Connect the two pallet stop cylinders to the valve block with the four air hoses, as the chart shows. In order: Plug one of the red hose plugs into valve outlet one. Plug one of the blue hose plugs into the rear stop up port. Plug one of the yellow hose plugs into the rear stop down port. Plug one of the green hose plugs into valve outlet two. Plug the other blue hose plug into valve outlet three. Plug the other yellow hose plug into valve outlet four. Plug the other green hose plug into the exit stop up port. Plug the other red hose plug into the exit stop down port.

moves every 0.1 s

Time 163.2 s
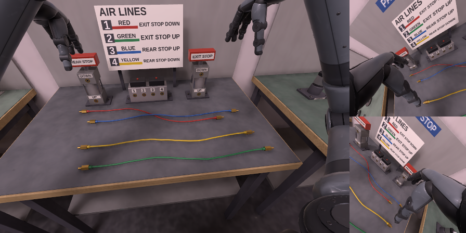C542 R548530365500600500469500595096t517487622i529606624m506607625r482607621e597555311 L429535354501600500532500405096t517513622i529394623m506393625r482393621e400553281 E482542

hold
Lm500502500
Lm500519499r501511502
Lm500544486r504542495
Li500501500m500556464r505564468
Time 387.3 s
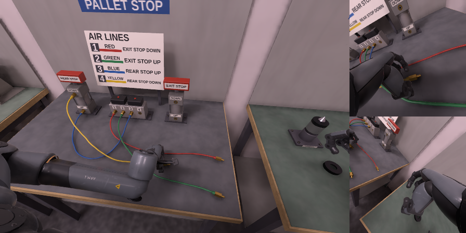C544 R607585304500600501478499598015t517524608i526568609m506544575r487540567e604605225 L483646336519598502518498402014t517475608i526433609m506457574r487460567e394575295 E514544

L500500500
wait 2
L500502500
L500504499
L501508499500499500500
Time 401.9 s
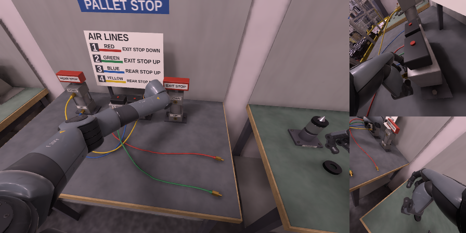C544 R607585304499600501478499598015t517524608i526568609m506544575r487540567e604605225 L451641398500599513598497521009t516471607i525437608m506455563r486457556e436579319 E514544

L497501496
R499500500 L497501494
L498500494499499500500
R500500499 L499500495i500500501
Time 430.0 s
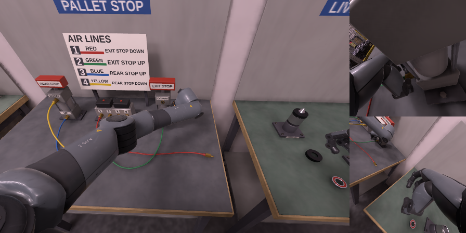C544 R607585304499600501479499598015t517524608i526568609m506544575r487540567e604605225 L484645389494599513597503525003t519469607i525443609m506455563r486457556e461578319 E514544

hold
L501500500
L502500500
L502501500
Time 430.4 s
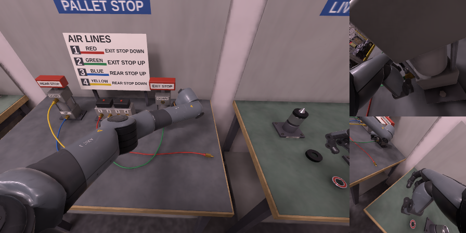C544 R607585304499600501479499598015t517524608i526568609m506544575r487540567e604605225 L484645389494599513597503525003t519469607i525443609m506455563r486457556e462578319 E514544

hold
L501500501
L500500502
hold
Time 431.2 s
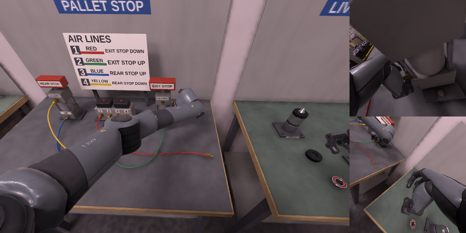C544 R607585304499600501479499598015t517524608i526568609m506544575r487540567e604605225 L485645390494599513597503525003t519469608i525443609m506455563r486457556e464578319 E514544

L500500503t502489495i499509494
L499500503t502488495i499511494
L499500503t503487494i499512493
Lt503486494i499513492
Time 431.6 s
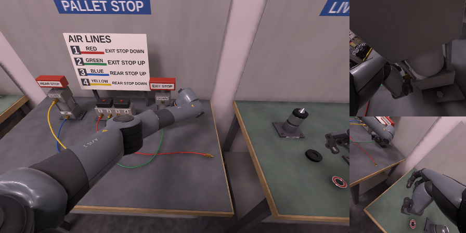C544 R607585304499600501479499598015t517524608i526568609m506544575r487540567e604605225 L484645390494599513597503525002t517468607i525443609m506455563r486457556e466578319 E514544

Lt504485493i499514491
hold
hold
hold
L500499503
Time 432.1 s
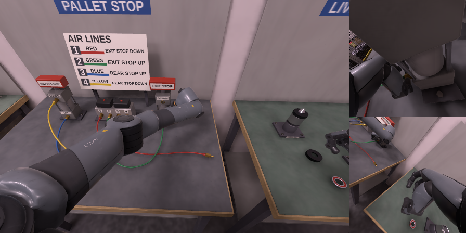C544 R607585304499600501479499598015t517524608i526568609m506544575r487540567e604605225 L484645390494599513597503525002t517467607i525443608m506455563r486457556e466578319 E514544

L500499504
L500499503
L501498503
L500498503500501500500
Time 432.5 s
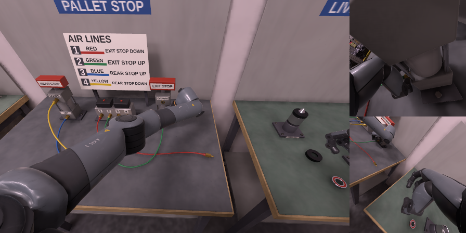C544 R607585304499600501479499598015t517524608i526568609m506544575r487540567e604605225 L484645391494599513597503525002t517467607i525443609m506455563r486457556e467577318 E514544

L500498504
L501499504500501500500
L501499504
hold
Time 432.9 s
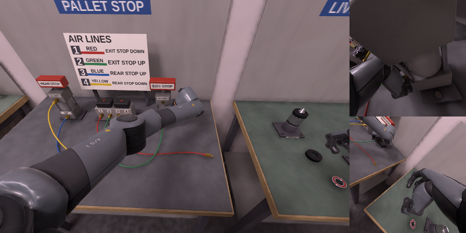C544 R607585304499600501479499598015t517524608i526568609m506544575r487540567e604605225 L484645392494599512597503524001t517467607i525443609m506455563r486457556e468577318 E514544

hold
hold
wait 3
L500500502
L500501501
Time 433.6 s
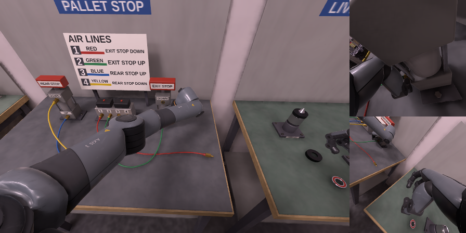C544 R607585304499600501479499598015t517524608i526568609m506544575r487540567e604605225 L484645391494599513597503524001t517467607i525443609m506455563r486457556e467577318 E514544

L500501500500501500500t504490496i499511494
Lt501496499i500504498
Lt499500500i500499500
Lt500501500i500499500
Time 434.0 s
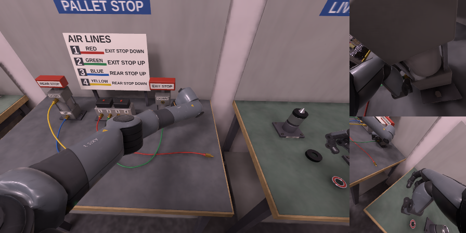C544 R607585304499600501479499598015t517524608i526568609m506544575r487540567e604605225 L484645391494599513597503523003t516468607i525441609m506455563r486457556e466578318 E514544

L500501501t500502500i500499500
Lt500503500i500499500
Lt500506501i500494500m500500502r500501502
Lt501505500i501493499m500501506r500501505
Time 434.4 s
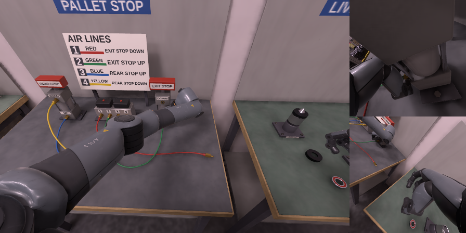C544 R607585304499600501479499598015t517524608i526568609m506544575r487540567e604605225 L484646391494599513597503523009t516472608i525438609m506455564r486457557e466577318 E514544

Lt501502500m500500506r500501505
Li500499500m500500506r500501505
L500500499m500500506r500501505
L500500498t500499500r500501504
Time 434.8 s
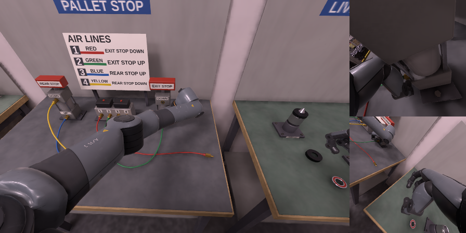C544 R607585304499600501479499598015t517524608i526568609m506544575r487540567e604605225 L484646391494599513597503523011t517473607i526435609m506456572r487459564e466578318 E514544

L500500496500499500500m500501504r500501503
L500500494r500501502
L500500493500499500500
L499500494
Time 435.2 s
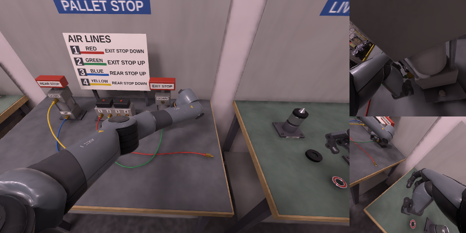C544 R607585304499600501479499598015t517524608i526568609m506544575r487540567e604605225 L484645388494599513597503524010t517472607i526435609m506457575r487460566e462579319 E514544

L500500495
hold
hold
hold
Lt500496500i500505500
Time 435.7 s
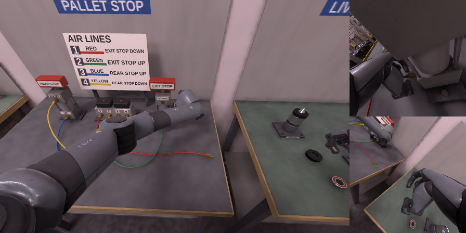C544 R607585304499600501479499598015t517524608i526568609m506544575r487540567e604605225 L484646388494599513597503524010t517472607i526435609m506457575r487460567e461579319 E514544

hold
Li500505500
Lt500498500i500505500
Li500505500
